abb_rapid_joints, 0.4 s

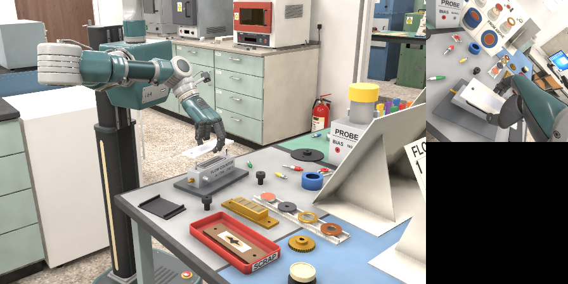R joints 116 57 -114 138 -120 78 -88, 444 -142 117, 0 -1 -100, 99 -13 0, 47, tips 15 14 125, 24 76 125, 6 76 125, -10 42 56, -22 42 51. Torso joints 654. Base. Camera 1084 -1032 524, -54 77 -34, 82 57 -2
MoveAbsJ [115.5,57.1,-113.9,137.5,-120.5,77.9,-88.1], vmax, fine, tool0;
g_MoveTo 46.9;
Set_thumb [15.1,14.4,124.7];
Set_index [24.0,76.3,125.3];
Set_middle [5.9,76.4,125.2];
Set_ring [-10.0,42.5,56.0];
Set_little [-21.9,41.6,51.2];
Set_torso [653.8];
Set_base [0.0,0.0,0.0];

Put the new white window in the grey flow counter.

MoveAbsJ [113.2,55.9,-114.4,137.3,-123.0,76.2,-87.5], vmax, fine, tool0;
g_MoveTo 32.2;
Set_thumb [16.3,32.9,122.2];
Set_index [22.9,67.4,124.2];
Set_middle [6.4,67.4,123.1];
Set_ring [-10.5,42.0,56.5];
Set_little [-21.6,41.6,51.2];
